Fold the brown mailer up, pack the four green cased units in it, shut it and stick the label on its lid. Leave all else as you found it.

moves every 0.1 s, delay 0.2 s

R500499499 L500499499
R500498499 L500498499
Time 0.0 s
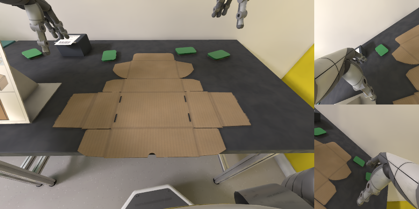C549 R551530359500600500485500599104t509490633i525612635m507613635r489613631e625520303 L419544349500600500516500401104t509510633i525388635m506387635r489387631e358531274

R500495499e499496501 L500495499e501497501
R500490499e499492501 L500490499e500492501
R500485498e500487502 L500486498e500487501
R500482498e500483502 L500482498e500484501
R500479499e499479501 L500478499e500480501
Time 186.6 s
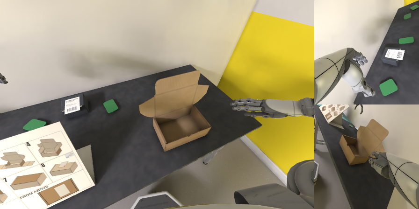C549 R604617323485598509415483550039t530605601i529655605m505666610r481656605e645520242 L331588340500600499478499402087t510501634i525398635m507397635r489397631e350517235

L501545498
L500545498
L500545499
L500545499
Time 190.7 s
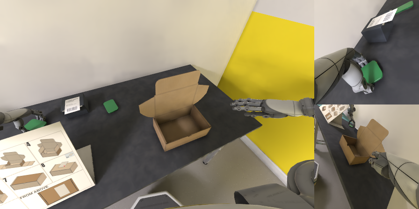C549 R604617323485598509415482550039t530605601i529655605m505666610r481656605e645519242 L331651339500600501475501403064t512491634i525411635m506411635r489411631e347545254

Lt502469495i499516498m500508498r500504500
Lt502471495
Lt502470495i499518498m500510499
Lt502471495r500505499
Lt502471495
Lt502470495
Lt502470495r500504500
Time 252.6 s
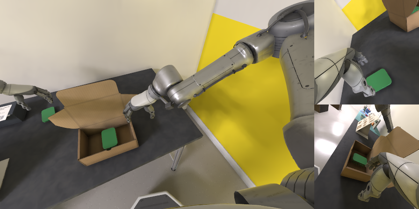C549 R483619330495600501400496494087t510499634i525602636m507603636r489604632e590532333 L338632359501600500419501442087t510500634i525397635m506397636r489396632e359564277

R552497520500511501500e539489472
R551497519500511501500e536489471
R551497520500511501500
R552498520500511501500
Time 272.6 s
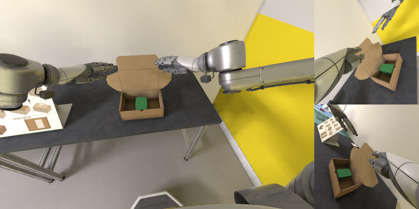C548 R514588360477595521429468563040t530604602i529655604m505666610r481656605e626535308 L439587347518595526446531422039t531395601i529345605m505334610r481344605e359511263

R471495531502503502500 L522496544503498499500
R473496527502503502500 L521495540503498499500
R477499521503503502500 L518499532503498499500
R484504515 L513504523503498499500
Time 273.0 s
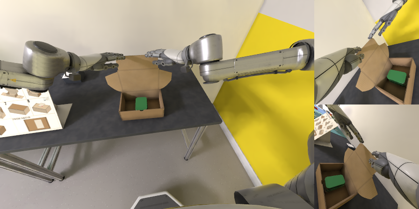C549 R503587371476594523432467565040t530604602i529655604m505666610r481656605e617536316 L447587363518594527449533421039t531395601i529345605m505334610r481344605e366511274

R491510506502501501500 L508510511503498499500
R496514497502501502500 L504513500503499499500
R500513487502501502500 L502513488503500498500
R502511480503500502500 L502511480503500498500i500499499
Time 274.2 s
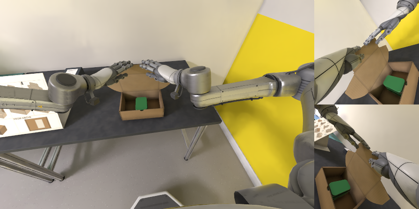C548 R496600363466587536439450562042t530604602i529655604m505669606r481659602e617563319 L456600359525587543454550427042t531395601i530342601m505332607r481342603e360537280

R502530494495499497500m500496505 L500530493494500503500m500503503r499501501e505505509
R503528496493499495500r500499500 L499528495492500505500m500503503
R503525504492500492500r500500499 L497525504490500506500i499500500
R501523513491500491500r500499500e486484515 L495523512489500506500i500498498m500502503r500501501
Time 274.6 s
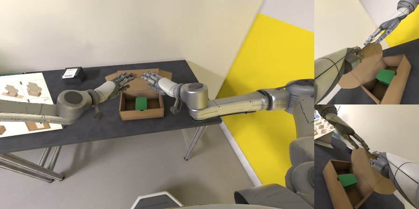C549 R497615359467588534438453563040t530604602i529655604m505665611r481657605e617573316 L456615354525588540454547425037t531395601i528349608m505335610r481343604e361546281

R500514512493500494500m499499500r500498502 L496514511492500505500i501497497m500502502r500502502
Rm500502498 L499506505i501497497m500499500
Rm500503497r500499502 Li501498498m500498498
Rr500499502 Lr500502503
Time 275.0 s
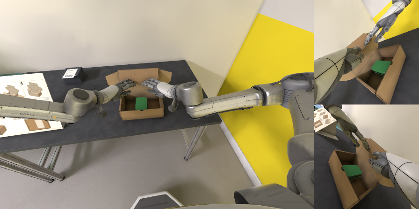C549 R498623362475594525434465567039t530604602i529655604m505663613r481657604e613570320 L455623358519593530451536420037t531395601i528347607m505337613r481342603e364544286

Rr500498502 Lm500498497r500502504
R500500500m500500499r499499501 Lm500497496r500503504
R500501501 Lm500497496
R501501501r499500501 L500500499499500500500r500501501
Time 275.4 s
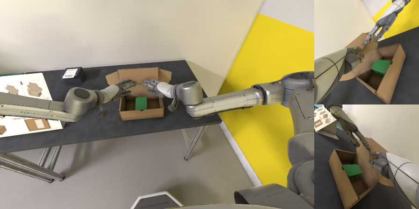C549 R498623362476594525434465567040t530604602i529655604m505666610r481656606e613569320 L455623358518594530451535420038t531395601i529346605m505337613r481342604e364543287

R501501501r499500500 Lr500502502
Lr499502503
Rm500500501r499500499
Rr499499501 Lm500497496r499501501
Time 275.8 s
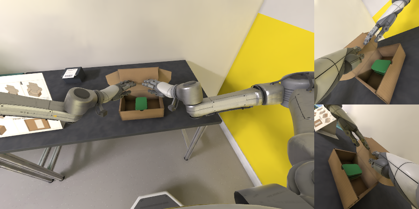C549 R498623363476594525434465567040t530604602i529655604m505666609r481656606e613569320 L454623357518594530451535420038t531395601i529346605m505337614r481343605e364543286

R501497498 L499497498
R507489493501500501500 L495490492501500499500
R513482488502501502500m500500499 L490483487502500498500m500497496
R519479488502501502500r499500500 L485479485503500498500
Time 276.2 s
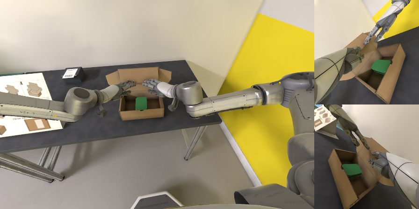C549 R498622362475594525434465567040t530604602i529655604m505666610r481656606e615569319 L454622357518594530451535420037t531395601i529346605m505337614r481347609e363542284

R522479491502500502500m500500499r500501499 L480480487
R526482495 L475482490501500499500r499497496e486490473
R530484499501500501500 L471484492501500499500r499497495e484490469
R535486501500500500500 L466486493r499497494
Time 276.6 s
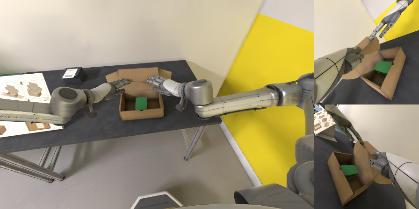C549 R505615359473592528436461566040t530604602i529655604m505666610r480656606e622565314 L448615352520592533451539422037t531395601i529346605m505337614r482347610e358540276

R537489503499501499500e522473475 L462489494498499500500r499496495
R536496506498503498500 L462497498497496501500r500497496
R534506512497507498500 L464506504497493501500r500499499
R533518518497511498500 L465517511496490502500
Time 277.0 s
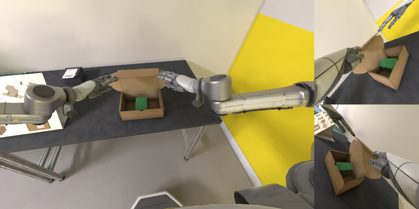C549 R519610359473592528436461566040t530604602i529655604m505666610r481656605e632556303 L435609350520592534452539422037t531395601i529346605m505337614r481345606e351536262

R530525522497513498500 L467525516496487502500
R529529525497515497500 L468529518497485502500
R526527523497514497500 L470527516497485502500e504507513
R515516512499509498500 L481516509e505503512
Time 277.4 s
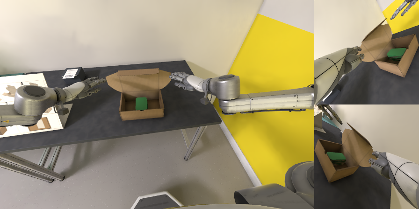C549 R533616366479594527445466576040t530604602i529655604m505666610r481657605e636555298 L419616354514594531462534414037t531395601i529346605m505337614r481344605e350537259

L494504502500496501500e503500507
R500499498 Lm500497496
R500499498500500500500 L501499498
hold
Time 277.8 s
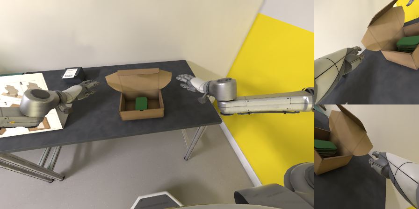C549 R541623372485595527455469584040t530604602i529655604m505666610r481657605e635558298 L411623358509595530474531408037t531395601i529346605m505337614r481344606e351539262

hold
hold
hold
R500498498
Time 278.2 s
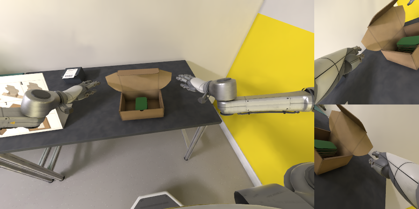C549 R540623373485595527455469584040t530604602i529655604m505666610r481657605e635559298 L411623358508595530475531408037t531395601i529346605m505338615r481344606e351539262

R500498498
hold
hold
R495501514501503501500e491506512 L503501515501498500500
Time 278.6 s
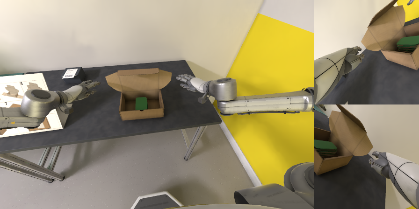C549 R540623372485595527455469584040t530604602i529655604m505666610r481657605e635558298 L411623358508595530475531408037t531395601i529346605m505338615r481344606e351539262

R489503528503505501500e483513522 L505503531503495500500
R485505536503506501500e478518526 L506505539503494499500
R486505536503506501500e478518524 L506505538503494499500
R486502532503506501500 L507502533503494500500
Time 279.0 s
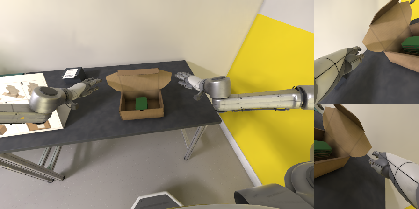C549 R537624381486594530459467585040t530604602i529655604m505666610r481657605e632560303 L412624367507594532479533408037t531395601i529346605m505338615r481344605e353540268

R486502525503505501500 L508502527503495500500
R486500516503504501500 L510500520503496500500
R486500508 L512500512
R485499501 L514499504502499500500
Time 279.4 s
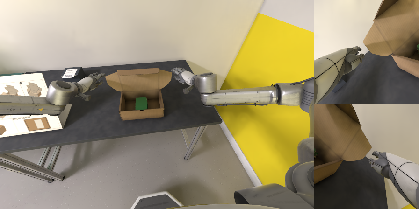C549 R532626393487593534466464587040t530604602i529655604m505666610r481657605e623567311 L415626380505593535486536408037t531395601i529346605m505338615r481344605e359544278

R486499496 L514499499501499500500
R489498491 L513499493e505497507
R491498487 L512498489
R491498483500501500500e496502503 L512498485
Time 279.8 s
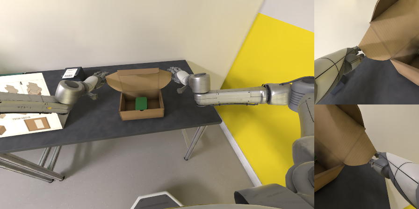C549 R526626394487593535467463587040t530604602i528655604m505666610r481657605e619570315 L420626382505593537488537408037t531395601i529346605m505338615r481344605e362546283

R489498479500501500500t500501499i501500500e496502503 L515498482500500500500
R485497478499500501500e494504504 L519498482499500499500i501500500
R484498480498500502500i502500500e493504505 L521498485498500498500
R483496484496500503500i502500500 L521496488496500496500i501500501
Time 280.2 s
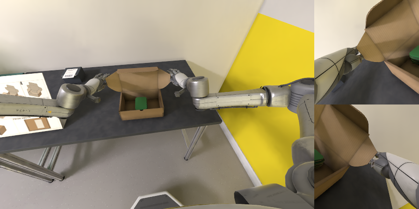C549 R522625386485593535470462588041t530603602i528655604m505666610r481657605e619572315 L426625376507593537490538408038t530396602i528346605m505338615r481344605e362545283

R482494486494499506500 L521494490495501493500
R481491488492499508500 L521491492494502490500i501500500
R482489489491498510500i499500500 L521489494493502489500
R482489491491498511500 L520489495493501488500i500500499
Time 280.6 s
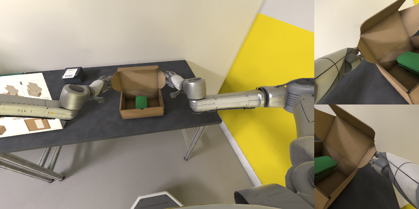C549 R515624380479593529472466590040t530604602i530655604m505666610r481657605e617572316 L434624371514594532493534406038t530396602i529345605m505338615r481344605e362544284

R483491493491498510500t500501498 L519491497494501488500
R484493495494499508500 L517493498496501491500e504501505
R485494495497500506500t501502497 L515494499498501494500i502500500e504500506
R490496496499499503500i507500500 L511496499t500499498i504500500e503501505
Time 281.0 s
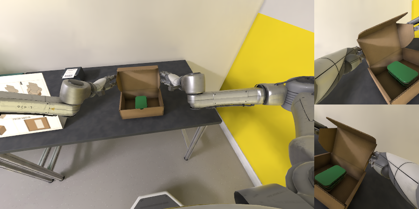C549 R507620377465592516475475594040t530604601i524655605m505666610r481657605e616572317 L442620370531592523497525403038t530396602i526346605m505338615r481344605e362543284

Rt500501500i511500500 Lt500499498e504501505
Rt500501500i513499501m500499501 Li509500501
Rt500501499i514499501 Lt500498498i510500501
R497499496t500500499i516499501 L504499497501503501500i511500501
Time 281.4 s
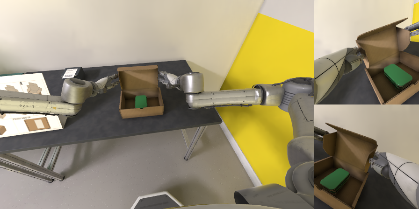C549 R505619376461591514479476595039t531605600i519655604m504666609r481657605e615573317 L445619370535591522500524403038t530396601i520346604m505338615r481344605e363543284

R497500489502496499500t500499500i516499501m500501500 L505500490502503501500i513499500
R498502481504496499500t500499500i517498502e504504496 L505502482503503501500t500499500i514500500
R499504477505496499500t500499501i518498503e505507494 L506504478504504501500t500500501i515500501
R499505476504496499500t500499502i518497503 L506505478504504502500i516501500
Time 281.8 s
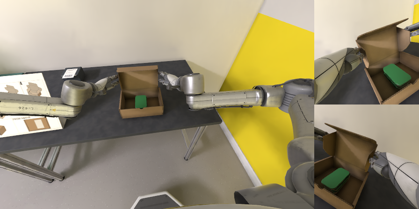C549 R505620374460590515479475595039t531606599i521656602m504666610r481657605e615574317 L445620368535590524501525403037t531394599i520344603m505338615r481344605e362544283

R498507477504496499500t500500501i518496503 L507507479504504502500t500501501i516502502
R498510479504496499500i516498501 L507509480503504502500i517503503
R498512480504495499500i516496504 L507512480503505502500i518504504e497513497
R498512480504495498500i517496504 L507512481504505502500i518505505e499514498
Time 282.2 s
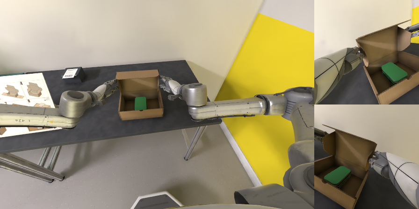C549 R506622366459589521481469593041t530605601i524656602m504666610r481657605e618579313 L446622360535589529502531405038t531395600i522343601m505338615r481344605e359550280

R498514481504495498500i517494506 L507514482504505502500i518506506e500515499
R497517483504495498500i518492508 L507516483503505502500i519507507e500517498
R497519484503495498500i518490509 L507519485502505503500i519508508e500519498
R497520485503495498500i519489511 L507520486502505503500i520509509e501518499
